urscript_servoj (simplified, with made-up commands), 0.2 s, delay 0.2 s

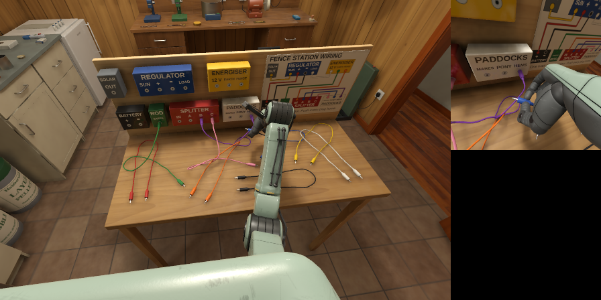R joints -72 37 95 7 -93 30, 227 679 105, -36 19 -91, 59 80 -7, 0, tips 23 41 128, 25 66 131, 8 54 76, -13 52 67. Torso joints 564. Base. Head 83 48. Camera 39 79 682, 8 66 -74, 99 -12 0
servoj([-1.2570, 0.6428, 1.6630, 0.1297, -1.6266, 0.5283])
rq_move(255)
set_thumb([0.023, 0.041, 0.128])
set_index([0.025, 0.066, 0.131])
set_middle([0.008, 0.054, 0.076])
set_ring([-0.013, 0.052, 0.067])
set_torso([0.564])
set_base([0.000, 0.000, 0.0000])
set_head([1.4517, 0.8385])

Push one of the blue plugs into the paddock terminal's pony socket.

servoj([-1.3028, 0.6515, 1.6561, 0.0399, -1.6370, 0.6381])
set_thumb([0.024, 0.044, 0.127])
set_index([0.026, 0.063, 0.130])
set_ring([-0.013, 0.051, 0.068])
set_base([0.000, 0.000, -0.0003])
